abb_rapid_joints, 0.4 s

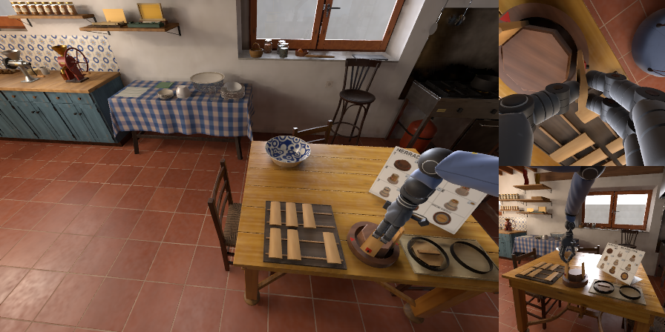R joints 89 47 -110 99 -70 0 -15, 730 -318 996, -7 4 -100, -91 40 8, 2, tips 0 -12 176, 15 13 178, -15 13 178. Torso joints 924. Base. Camera 138 22 1747, 70 27 -66, 35 -94 -1
MoveAbsJ [88.8,47.0,-109.9,98.8,-70.5,0.5,-15.0], vmax, fine, tool0;
g_MoveTo 2.4;
Set_thumb [0.0,-11.9,175.7];
Set_index [15.2,12.7,177.5];
Set_middle [-15.2,13.2,177.8];
Set_torso [923.9];
Set_base [0.0,0.0,0.0];

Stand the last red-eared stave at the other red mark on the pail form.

MoveAbsJ [87.0,45.2,-106.7,97.0,-70.5,0.0,9.2], vmax, fine, tool0;
g_MoveTo 0.0;
Set_thumb [0.0,5.1,167.6];
Set_index [15.2,-1.4,171.5];
Set_middle [-15.2,-1.9,171.4];
